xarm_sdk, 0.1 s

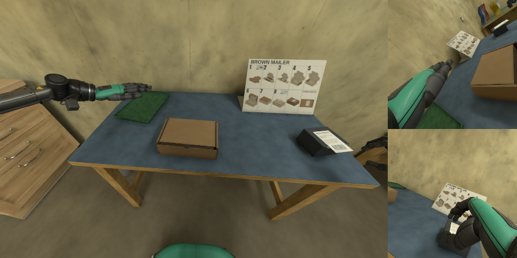R 400 -525 952, 52 47 -71, 76 12 63, 29, tips 16 26 123, 23 70 125, 6 71 124, -10 40 65, -21 39 58. L 587 276 982, 26 -36 -90, -52 73 -44, 29, tips 55 -104 74, 27 -144 97, 4 -153 102, -18 -144 97, -40 -123 85. Base. Head 3 36. Camera 147 4 1289, 72 4 -69, 5 -100 -1
right.set_servo_cartesian([399.9, -525.3, 951.6, 138.3, -17.5, 113.6])
right.set_gripper_position(258)
right.move_thumb(15.7, 26.2, 123.2)
right.move_index(23.1, 69.6, 124.7)
right.move_middle(6.5, 71.0, 124.3)
right.move_ring(-9.8, 40.1, 65.1)
right.move_little(-21.3, 39.1, 58.5)
left.set_servo_cartesian([586.7, 275.9, 982.1, -153.9, 0.3, -144.6])
left.set_gripper_position(260)
left.move_thumb(55.3, -103.8, 74.3)
left.move_index(26.8, -143.6, 96.9)
left.move_middle(3.9, -152.9, 102.3)
left.move_ring(-17.9, -144.4, 97.4)
left.move_little(-39.8, -123.1, 84.7)
base.move(0.0, 0.0, 0.0)
head.move(2.7, 35.9)

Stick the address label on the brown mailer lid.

right.set_servo_cartesian([393.5, -573.0, 953.0, 134.6, -18.2, 116.7])
right.set_gripper_position(268)
right.move_thumb(14.7, 22.2, 124.2)
right.move_index(24.1, 71.6, 125.7)
right.move_middle(6.5, 72.0, 125.3)
right.move_ring(-9.8, 40.1, 66.1)
right.move_little(-21.3, 39.1, 59.5)
left.set_servo_cartesian([586.9, 276.1, 982.0, -153.9, 0.3, -144.6])
left.set_gripper_position(259)
left.move_index(26.9, -143.1, 97.2)
left.move_middle(4.6, -153.4, 101.9)
left.move_ring(-18.4, -144.5, 97.9)
left.move_little(-39.2, -123.3, 84.4)
base.move(0.0, -0.1, 0.0)
